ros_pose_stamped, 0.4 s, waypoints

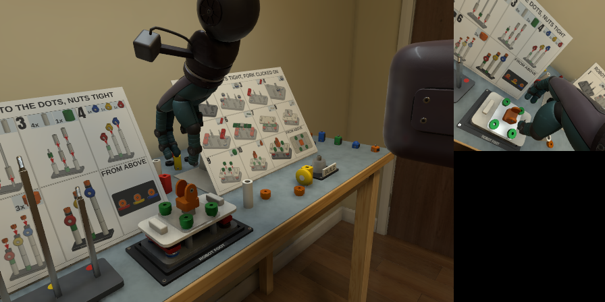R 461 135 169, 0 0 -100, 100 1 0, 44, tips 15 18 124, 24 76 125, 6 77 125, -10 40 66, -21 39 59. Base. Camera 52 398 329, 71 -63 -31, -68 -73 -6
pose: {position: {x: 0.4612, y: 0.1350, z: 0.1691}, orientation: {x: -0.705, y: -0.710, z: 0.001, w: 0.001}}
gripper: {position: 0.0437}
thumb: {thumb_x: 0.0150, thumb_y: 0.0177, thumb_z: 0.1244}
index: {index_x: 0.0238, index_y: 0.0762, index_z: 0.1253}
middle: {middle_x: 0.0061, middle_y: 0.0766, middle_z: 0.1250}
ring: {ring_x: -0.0101, ring_y: 0.0404, ring_z: 0.0657}
little: {little_x: -0.0214, little_y: 0.0390, little_z: 0.0593}
base: {forward: 0.0000, left: 0.0000, turn_left: 0.000}

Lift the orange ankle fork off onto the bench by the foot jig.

pose: {position: {x: 0.4618, y: 0.1341, z: 0.0865}, orientation: {x: -0.705, y: -0.710, z: 0.002, w: 0.001}}
gripper: {position: 0.0439}
thumb: {thumb_x: 0.0151, thumb_y: 0.0175, thumb_z: 0.1245}
index: {index_x: 0.0238, index_y: 0.0766, index_z: 0.1254}
middle: {middle_x: 0.0069, middle_y: 0.0766, middle_z: 0.1254}
ring: {ring_x: -0.0099, ring_y: 0.0406, ring_z: 0.0662}
little: {little_x: -0.0208, little_y: 0.0390, little_z: 0.0600}
